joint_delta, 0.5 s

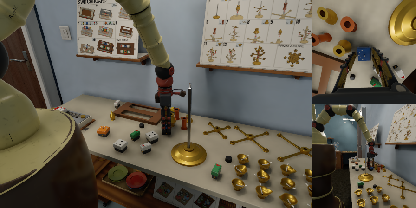R joints 25 43 37 73 0 27 -130, 585 -254 48, 0 0 -100, -97 -26 0, 55. Torso joints 342. Base. Camera -246 -476 593, 85 28 -45, 28 -96 -5

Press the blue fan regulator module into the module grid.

R501498500501500500499480 B500500500
